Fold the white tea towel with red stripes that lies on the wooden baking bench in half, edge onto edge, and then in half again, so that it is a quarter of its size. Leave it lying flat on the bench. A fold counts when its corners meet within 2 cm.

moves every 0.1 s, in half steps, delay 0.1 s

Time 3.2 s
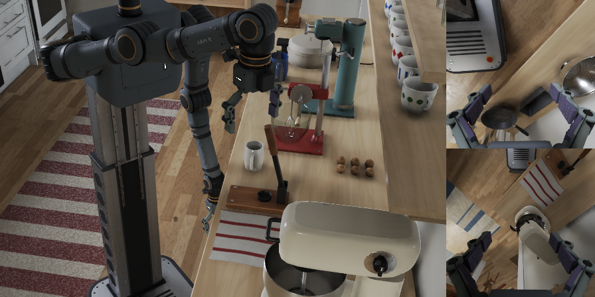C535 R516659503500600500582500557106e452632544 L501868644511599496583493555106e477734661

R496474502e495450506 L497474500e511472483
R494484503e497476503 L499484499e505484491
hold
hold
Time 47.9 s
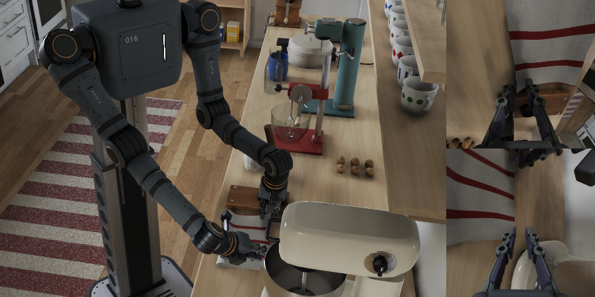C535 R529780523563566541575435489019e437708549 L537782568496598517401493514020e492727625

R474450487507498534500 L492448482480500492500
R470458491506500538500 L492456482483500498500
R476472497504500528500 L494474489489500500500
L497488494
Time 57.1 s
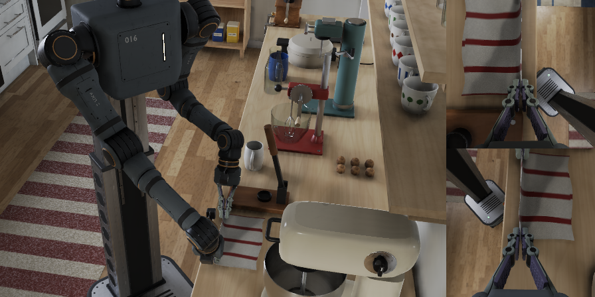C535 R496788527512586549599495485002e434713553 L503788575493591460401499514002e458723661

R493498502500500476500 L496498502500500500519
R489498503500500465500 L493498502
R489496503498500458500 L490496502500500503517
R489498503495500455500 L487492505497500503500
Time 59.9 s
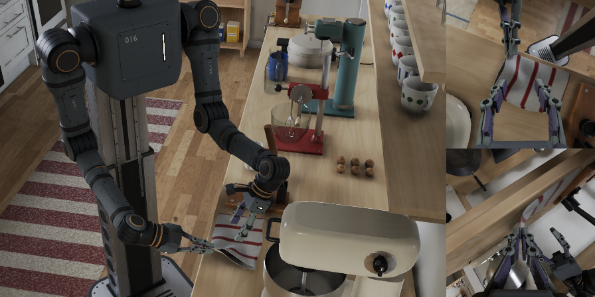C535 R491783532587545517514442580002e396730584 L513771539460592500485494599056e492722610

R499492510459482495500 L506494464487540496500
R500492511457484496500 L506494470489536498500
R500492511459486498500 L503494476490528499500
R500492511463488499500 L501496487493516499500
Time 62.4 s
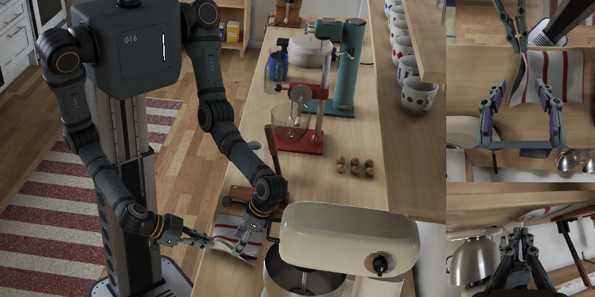C535 R491781535587548511497483598003e396729591 L513778531466593511515493599059e495713598

L494538503506500497500
L499524504501500499492
L500510503499500499500
L502500504499500499483
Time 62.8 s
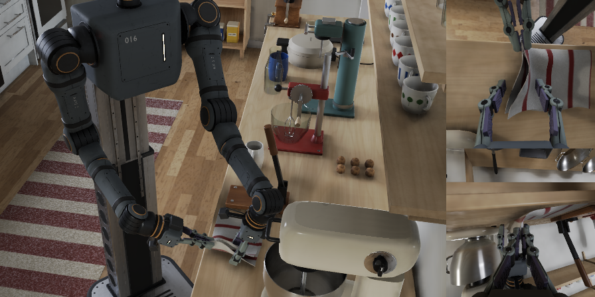C535 R491781535587548511497483598003e396729591 L512786531467593516514489598058e497710594

hold
L500494506500500500492
L500492506
L500490506497500500490
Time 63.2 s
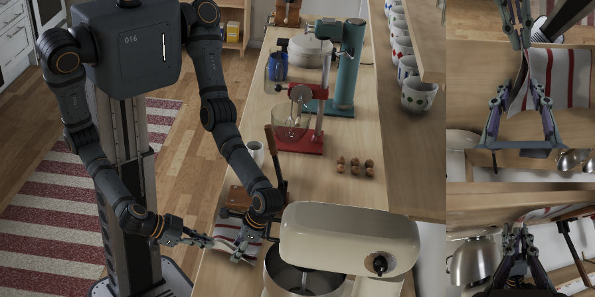C535 R491781535587548511497483598003e396729591 L512785532468593515514489598035e497710594

L499490507
L499492507497500500489
L499492507497500500500
L499494507497500500490
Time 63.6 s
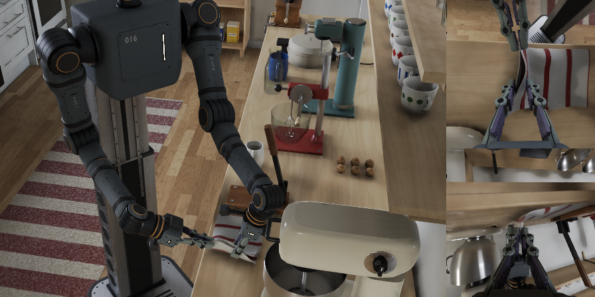C535 R491781535587548512497483598003e396729591 L512784532468594513514491599018e496712596

L499494507497500500500
L500494506497500500493
L499496507497500500494
L499498510496500502500
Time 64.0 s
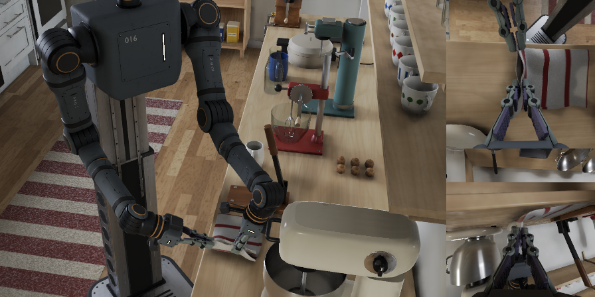C535 R491781535587548512497483598003e396729591 L512783533467594512514493599003e495714598

hold
hold
hold
hold
hold
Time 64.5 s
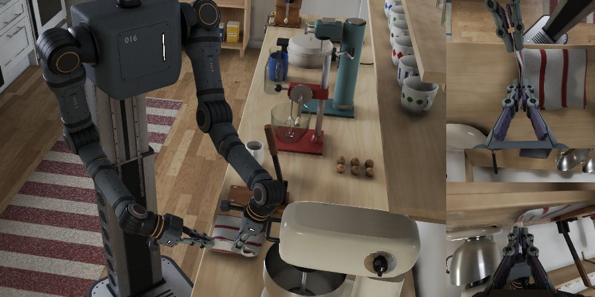C535 R491781535587548511497483598002e396729591 L512783534467594510514494599003e494715600

hold
hold
R499498501500500500515
hold
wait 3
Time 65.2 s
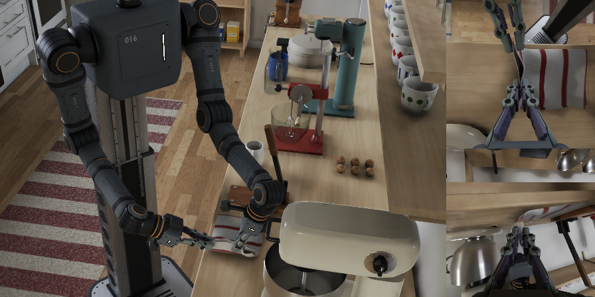C535 R491781535587548512497482598012e396729591 L512783534467594510514494599003e494715600

hold
R492494500
R477484498
R463476490 L499496507497500500500
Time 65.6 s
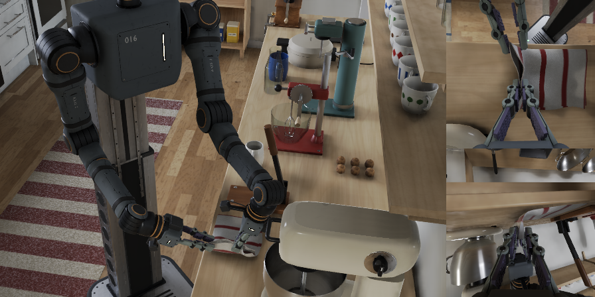C535 R491781535587548512497482598018e396729591 L512783534467594510514494599003e494715600

R453468484 L501492514493500502500
R448466474 L500488524489500503500
R448462468 L501484531485500505500
R452464464 L505482539482500505500
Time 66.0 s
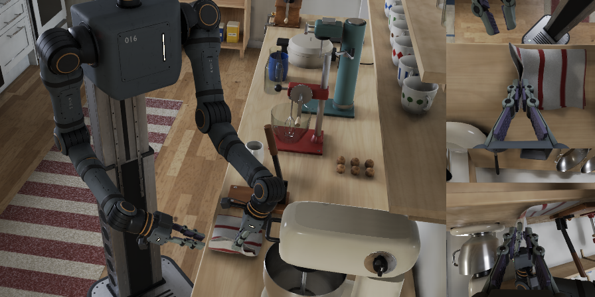C535 R483776531587549511497483598018e388729590 L513782536466594507515498599003e493718603

R459466462 L506482546476500505500
R469472466 L506484552478500504500
R476478470 L507486558482500502500
R485484481 L505488562
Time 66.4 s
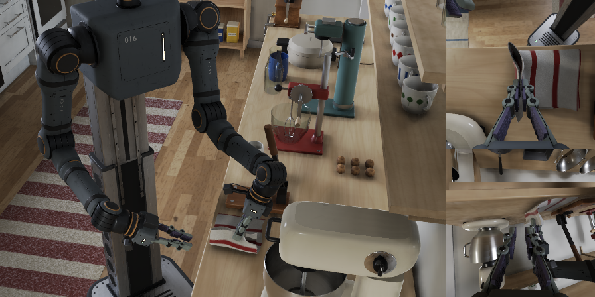C535 R475770524587548512497482598018e379729583 L513779544464593494514512598003e490725616

R491492489 L506492565503500500500
L506496565513500498500
L508502565520500496500
R500498503 L507508561522500496500
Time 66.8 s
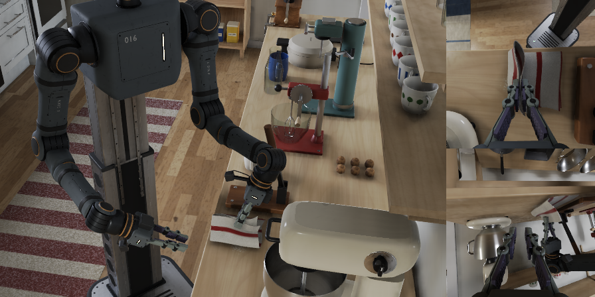C535 R473768521587548512497482598018e376728580 L514778555464593493514513598003e489728626

L505518554521500495500
L503526544515500495500
L503530535511502497500
L503528527508502497500
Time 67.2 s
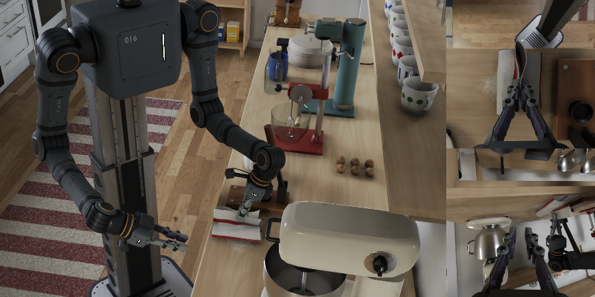C535 R473768522587548512497482598018e376728580 L516781565467594504514500599003e488729629

L502522518
L500516511503500497500
L499508507
hold
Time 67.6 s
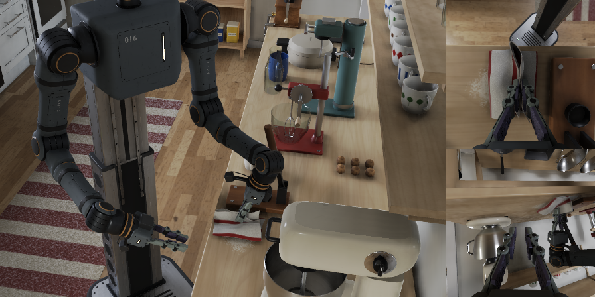C535 R473768522587548512497482598018e376728580 L516785568468594508515497599003e488729630

hold
L502504504
hold
hold
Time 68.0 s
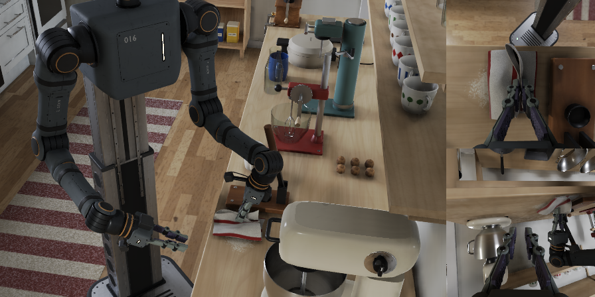C535 R473768522587548512497482598018e376728580 L516785568469595508515496599003e487729630

hold
R503498503
hold
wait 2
L500504503500500500507
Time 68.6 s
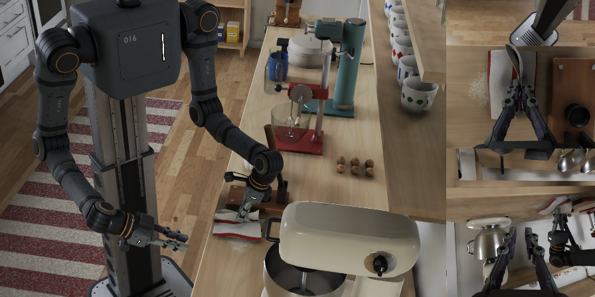C535 R473768522587548512497482598018e377728580 L516785568469595508515496599003e488729631

hold
hold
L500500503
R499498501500500500540 L499496504500500500512
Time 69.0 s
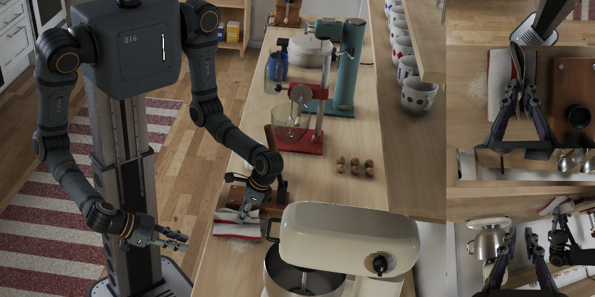C535 R474768522587548512497482598018e377728580 L516786568468595508515496599010e488729631

R497498503500500500540 L499490507500500497500
R499498501500500500540 L499486513500500494512
R499498501500500500540 L499484516500500489500
R499498501500500500538 L499486518497500486500
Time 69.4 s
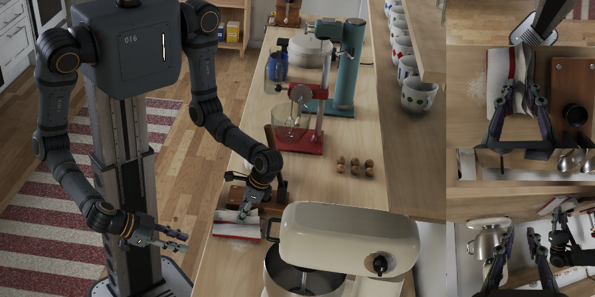C535 R473768522587549512497482598032e377728580 L516785569470595508515496599027e487729632

L501486520496500483500
L499484521498502482500
L498478520498502482500
L498472517496500483500
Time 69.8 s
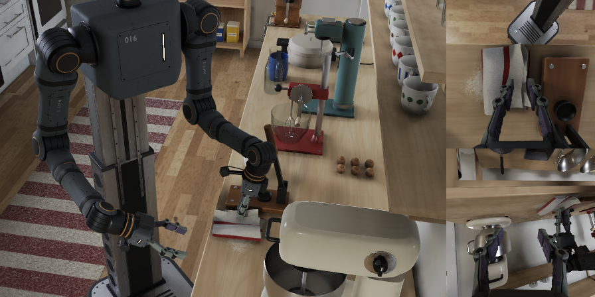C535 R473768522587548512497482598070e377728580 L516782573480598506514497599027e481730635

L502460504491500486500
L505446491483500489540
L508434477476500494540
L511428467470500497540
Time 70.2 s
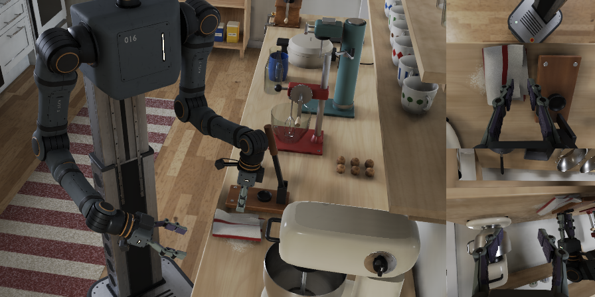C535 R473768522587548512497482598070e377728580 L517775574489599501514501599027e474730638

L514436464472500501540
L513448468475500504500
L508470480
L502486491
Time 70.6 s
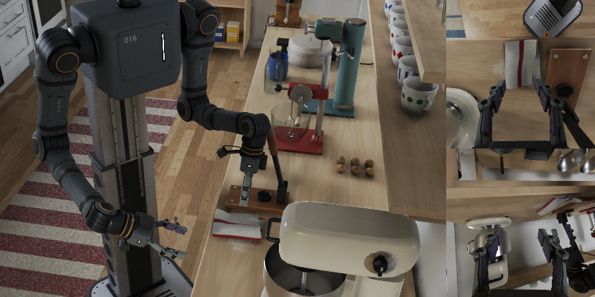C535 R473768522587548512497482598070e377728580 L519764567490598484514518597067e478730640

hold
hold
hold
hold
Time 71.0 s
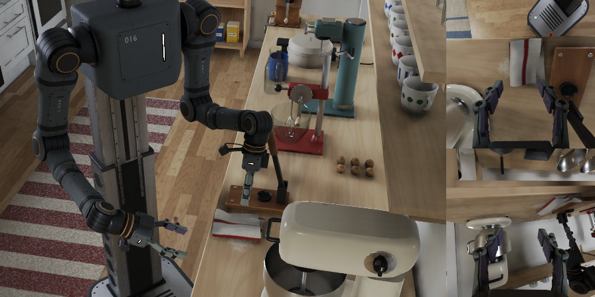C535 R473768522587549512497482598070e377728580 L519762566489598481514521597070e479730640

hold
L501500501
hold
hold
hold
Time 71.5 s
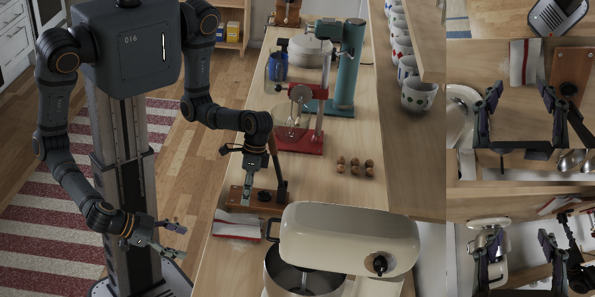C535 R473768522587549512497482598070e377728580 L520762566489598481514521597070e480730640

L505508486504500501474
L513520468512500505500
L519532450519502506500
L520542443524502506500
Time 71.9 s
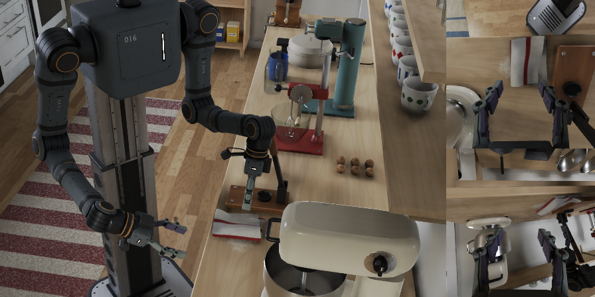C535 R473768522587549512497482598070e377728580 L521765563487598485514516598068e481730636

L519556447523502502500
L514566458520500499500
R499498504 L508570477513500495500
L502566491507500495500
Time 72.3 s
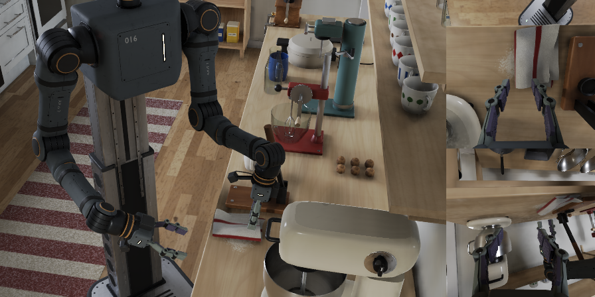C535 R474768521587549512497482598070e377728580 L525776553484599500515502599044e487727621

L499556501503500494500
L500542503498500496496
L500524500
L500510497499500499490
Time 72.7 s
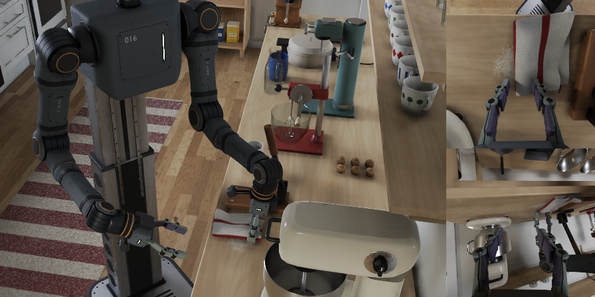C535 R473768522587549512497482598070e377728580 L525786552487599503515499599041e488726619

L498500496
L497496494499498499493
L498496493
L498498493500500500494
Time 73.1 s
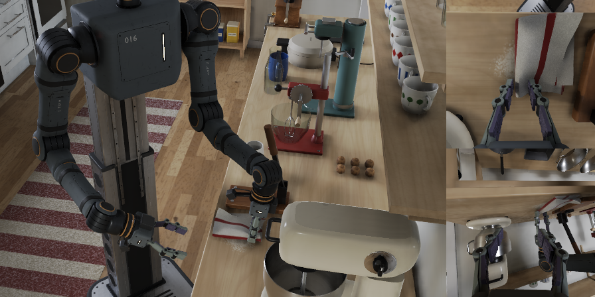C535 R473768522587549512497482598070e377728580 L524786551487599502514500599028e487726618

hold
L498498496
hold
hold
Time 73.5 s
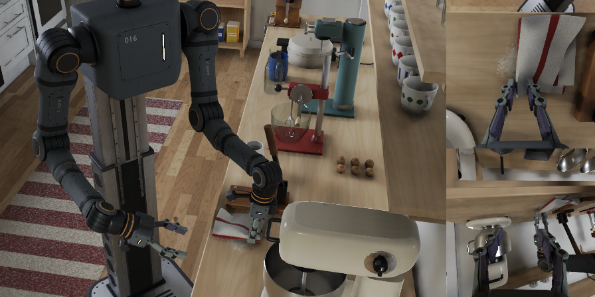C535 R473768522587549512497482598070e377728580 L524787550487599503515499599022e488725617

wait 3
L500492500
L499484499
L500470500500500503500
L499456507
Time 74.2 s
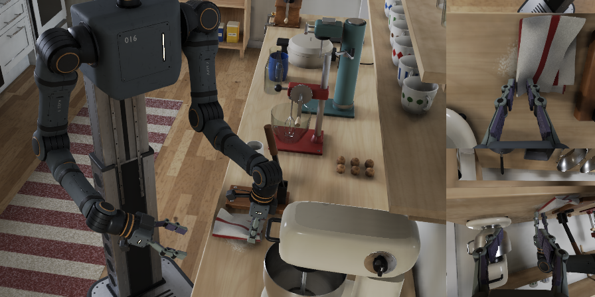C535 R473768522587549512497482598070e377728580 L524785549487599502515499599022e488725616

L501448523500500503527
L501450550500500497500
L499466569500500492500
L498484579499500486500
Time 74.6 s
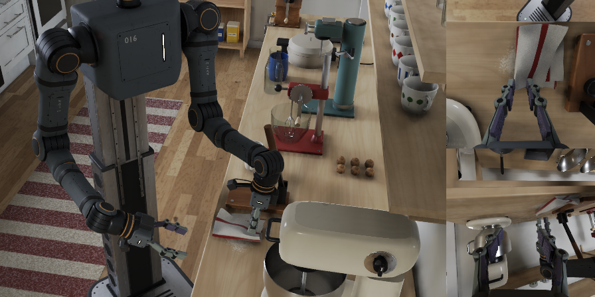C535 R473768521587548512497482598070e377728580 L524777553486599502515500599026e487726619

L497502574498500485500
L498512561499500486500
L499512543500500489500
hold
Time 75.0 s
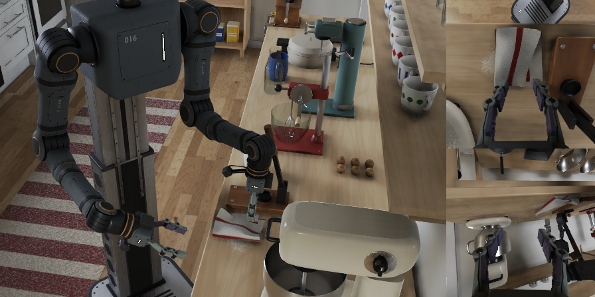C535 R473768522587548512497482598070e377728580 L524776565495600500514500599049e479729631

hold
hold
L501504514506500500493
L501508528510500498500
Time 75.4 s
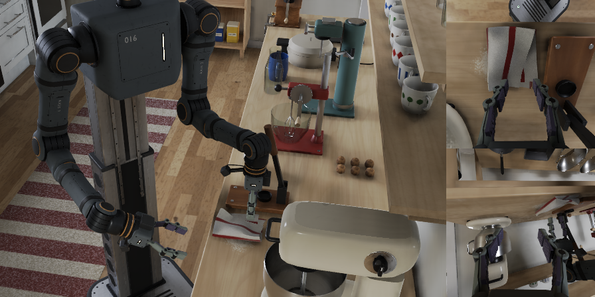C535 R473768522587549512497482598070e377728580 L524777568498600500514500599049e477729633

L502516537513500495500
L500520535513500495500
L500524524510500495500
L499522516507500495500
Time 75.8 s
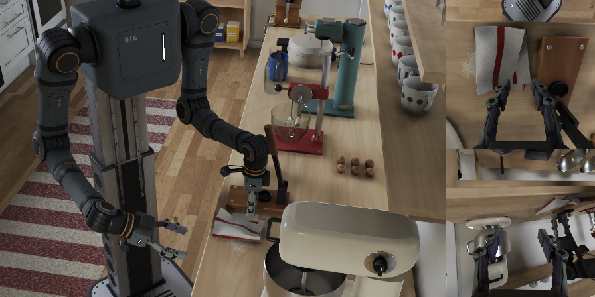C535 R473768522587549512497482598070e377728580 L524780573500600507514493599042e476729634

L500514508
hold
L500500503
hold
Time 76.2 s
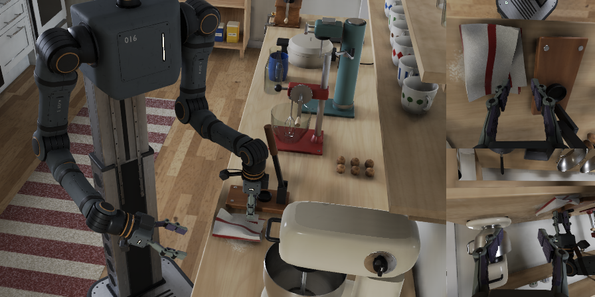C535 R473768522587549512497482598070e377728580 L524783575502599510514489598042e476729635

hold
L496500502492500500500
L493502502482500502500
L490508502475500501500
L490510505473500503500
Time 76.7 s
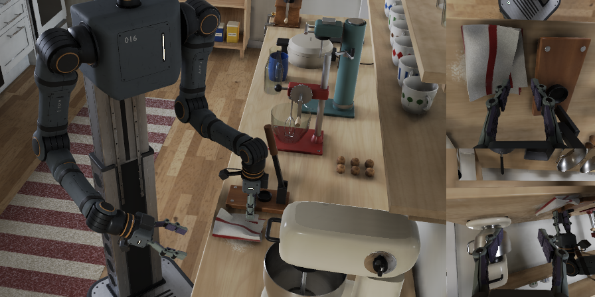C535 R473768522587549512497482598070e377728580 L524783575501600506514494599042e475730637

L493516505480500501500
L497518503487500502500
L500518500494500500500
L501516501
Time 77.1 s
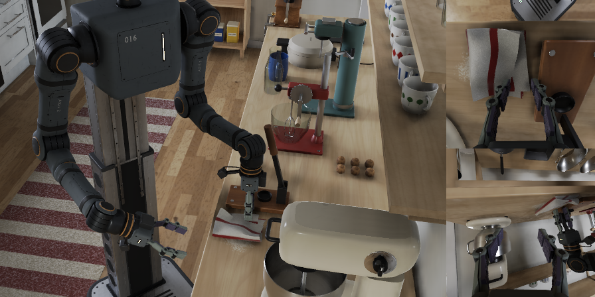C535 R473768522587549512497482598070e377728580 L523786575501600493514507599042e475730645

L499512501
L497506503
L497502503
hold
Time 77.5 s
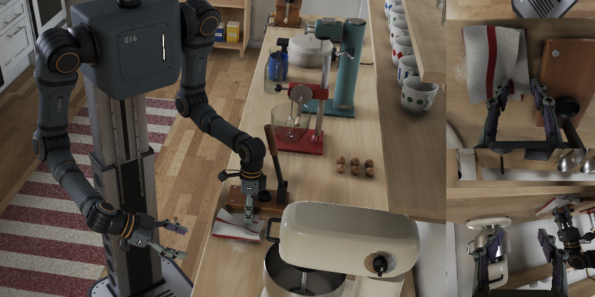C535 R474768522587549512497482598070e377728580 L523789575501600492514508599042e475730646

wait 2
L500500503
hold
L499500501500500500496
L500500500
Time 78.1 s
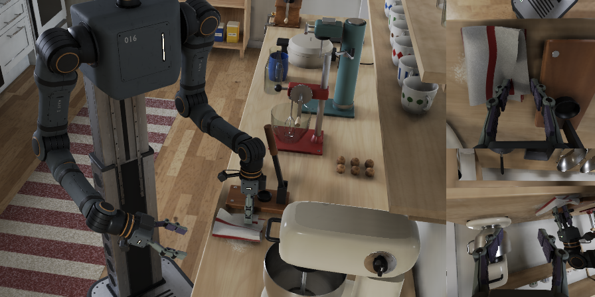C535 R473768522587549512497482598070e377728580 L523789575501600492514508599042e475730646

L499500499500500500490
L498498496
L498498496504500498497
L498498496507500498500
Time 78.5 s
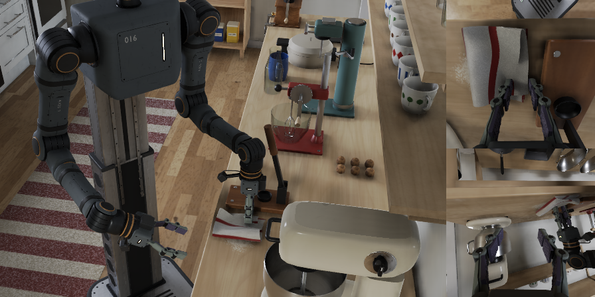C535 R473768522587549512497482598070e377728580 L523789574501600492514508599031e475730645

L498496496510500498497
L497496494510500498500
L498498493510500498496
L500498494508500500500
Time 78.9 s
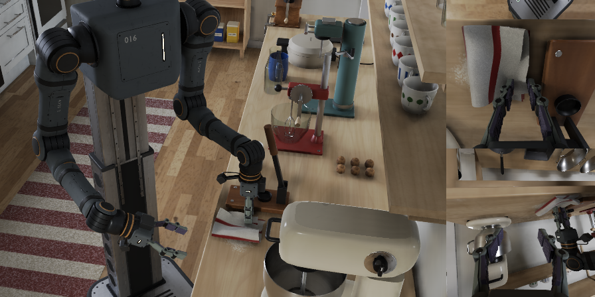C535 R473768522587549512497482598070e377728580 L522788573502600498514502599025e474730641

L498498496506500500495
L498500496
L498500496501500499494
L500500494
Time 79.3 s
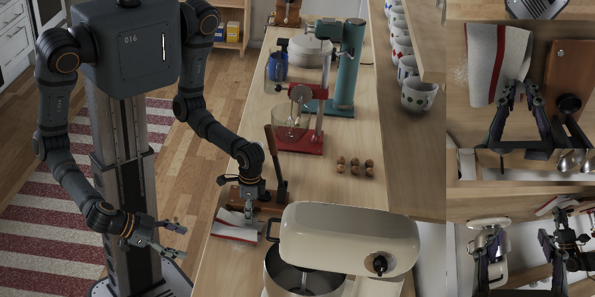C535 R473768522587549512497482598070e377728580 L522788572502600501514498599017e473729637

L498498493500500500492
hold
L498500493497500500494
L500502494497500500495
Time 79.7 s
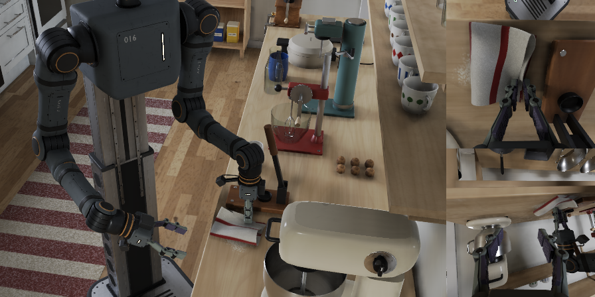C535 R473768522587548512497482598070e377728580 L522787571502600502514498599009e473729636

hold
L500496497
L499496499
hold
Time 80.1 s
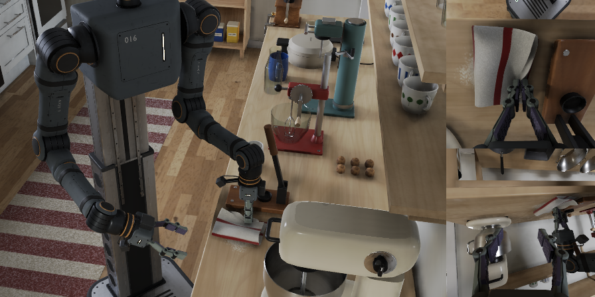C535 R474768522587549512497482598070e377728580 L522788570502600501514499599002e473729635

L499496501
hold
hold
hold
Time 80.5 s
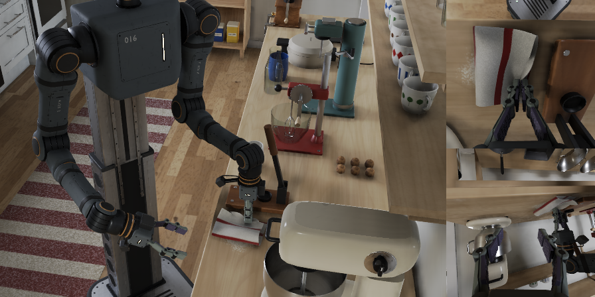C535 R473768522587549512497482598070e377728580 L522787569502600501514499599002e473729635

L503494503500500503500
L504490501
L508484500499500504500
L508484500
L508484500500500503500
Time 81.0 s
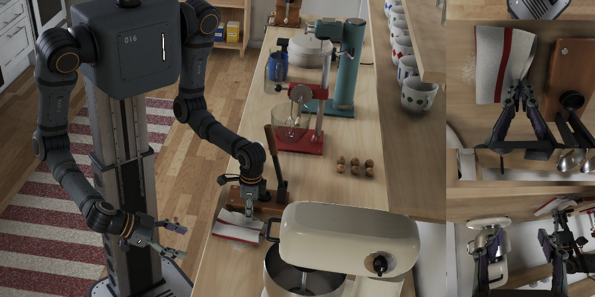C535 R473768522587549512497482598070e377728580 L523786569501600501514499599002e475729635

L507488501
hold
hold
hold
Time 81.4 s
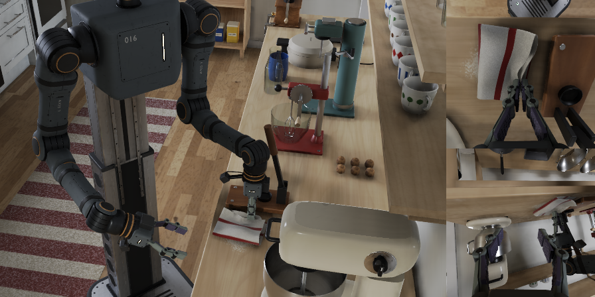C535 R473768522587549512497482598070e377728580 L524784569499600501514499599002e477730635

L499490499
L498480496500500503500
L500468492500500506500
L501462487499500507500
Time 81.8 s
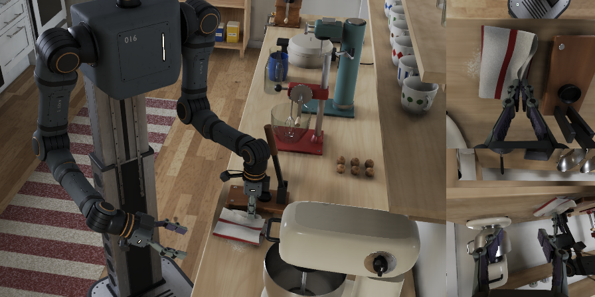C535 R473768522587549512497482598070e377728580 L524782569498600501514499599002e477729634

L501458479499500510500
L499458475498500511500
L494460468495500514500
L493464464492500514500
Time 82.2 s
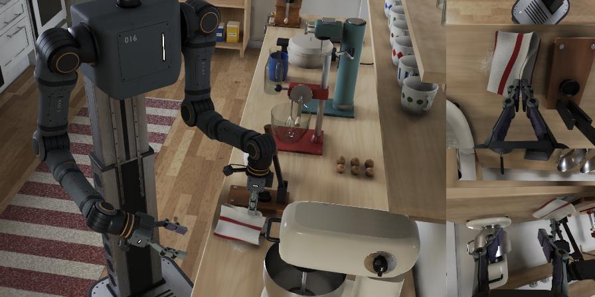C535 R473768522587549512497482598070e377728580 L524774564492600500514501599002e481729630

L491472462493502513500
L491478465495502512500
L493486469495500509500
L495490476496500507500
